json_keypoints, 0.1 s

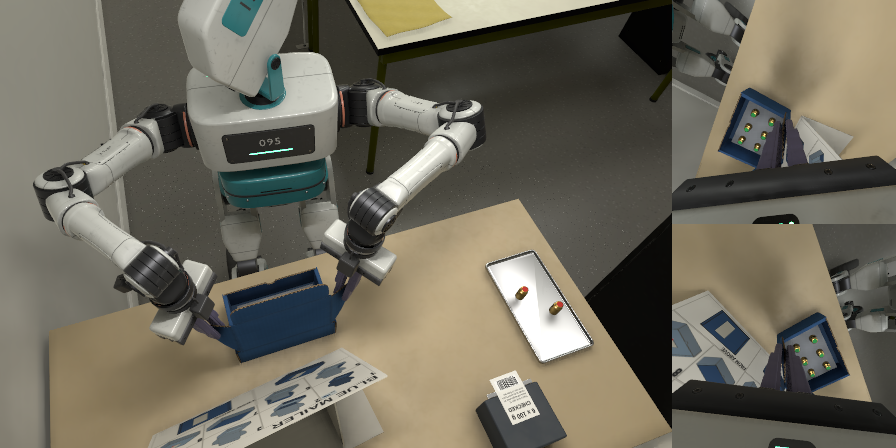R 533 -157 162, -1 17 -99, -86 49 9, 9. L 498 100 161, 4 -17 -98, 70 71 -9, 9. Base. Camera 913 -9 1057, -54 12 -84, 19 98 2
{"right": {"points": [534.1, -177.4, 280.1, 545.3, -164.4, 160.5, 520.3, -150.2, 163.2]}, "left": {"points": [492.9, 120.8, 279.2, 507.8, 110.8, 159.6, 487.6, 90.1, 162.3]}, "base": [0.0, 0.0, 0.000]}

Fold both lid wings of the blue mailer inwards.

{"right": {"points": [523.5, -168.5, 280.9, 530.4, -158.3, 160.7, 511.9, -136.2, 165.0]}, "left": {"points": [485.0, 108.2, 280.2, 494.6, 100.8, 159.9, 482.9, 74.6, 164.1]}, "base": [-0.1, 0.0, 0.000]}
